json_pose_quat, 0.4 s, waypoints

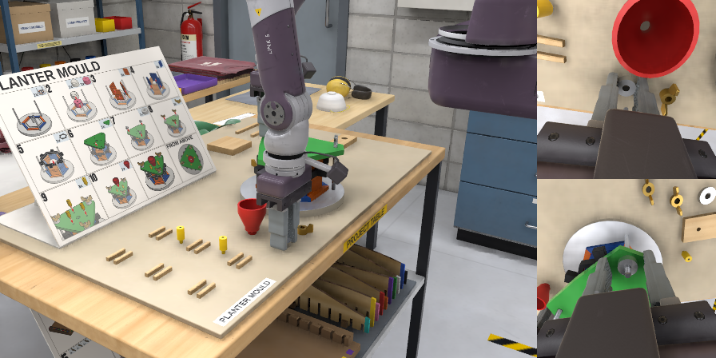R 504 -36 129, 0 0 -100, 1 -100 0, 41. L 339 189 23, 1 0 -100, 0 -100 0, 23. Base. Camera -88 901 467, 50 -78 -38, -84 -54 0
{"right": {"position": [0.504, -0.036, 0.129], "rotation": [0.002, -1.000, -0.003, 0.001], "gripper": 0.041}, "left": {"position": [0.339, 0.189, 0.023], "rotation": [0.001, 1.000, 0.000, 0.003], "gripper": 0.023}, "base": [0.000, 0.000, 0.000]}

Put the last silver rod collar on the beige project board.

{"right": {"position": [0.504, -0.035, 0.131], "rotation": [0.000, -1.000, 0.000, 0.000], "gripper": 0.001}, "left": {"position": [0.339, 0.189, 0.022], "rotation": [0.000, 1.000, 0.000, 0.000], "gripper": 0.037}}
